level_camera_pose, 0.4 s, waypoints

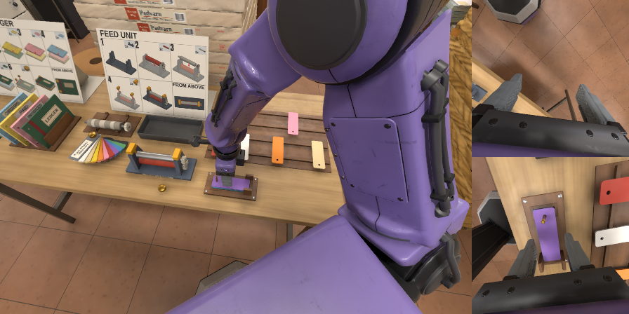R -23 547 305, 0 100 0, 11 0 99, 49. L -516 364 26, 0 100 0, -89 0 -45, 94. Base. Head -27 56. Camera 617, 0 83 56, 100 0 0
R494637326500600500511500599049 L371591257500600500411500455094 B500500500 E500500

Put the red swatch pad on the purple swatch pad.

R491634341500600500461500592049
